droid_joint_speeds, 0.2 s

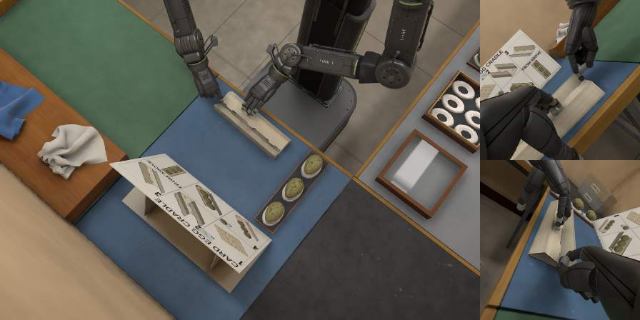R joints 53 37 -110 80 87 -11 -33, 416 -111 18, 0 0 -100, 35 94 1, 0, tips 27 68 76, 23 78 106, 5 34 54, -8 32 49, -18 31 46. L joints 11 23 -76 93 -37 -60 86, 356 13 28, 23 -3 -97, -96 15 -24, 73, tips 13 7 104, 17 -82 106, 4 -74 106, -11 -86 102, -23 -85 87. Torso joints 911. Base. Camera 890 391 1419, -24 -20 -95, -64 77 1

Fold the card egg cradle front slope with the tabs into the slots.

[0.08, 0.13, 0.03, 0.28, -0.54, -0.10, 0.56, 1.00, 0.003, -0.016, 0.022, 0.005, 0.026, -0.008, 0.000, 0.000, 0.000, 0.000, 0.000, 0.000, 0.000, 0.000, 0.000, 0.00, 0.00, 0.00, 0.00, -0.01, 0.00, 0.00, 0.18, 0.000, 0.000, 0.000, 0.001, -0.019, -0.004, 0.000, -0.010, 0.007, 0.000, 0.000, 0.000, 0.000, 0.000, 0.000, 0.001, 0.000, 0.000, 0.00]
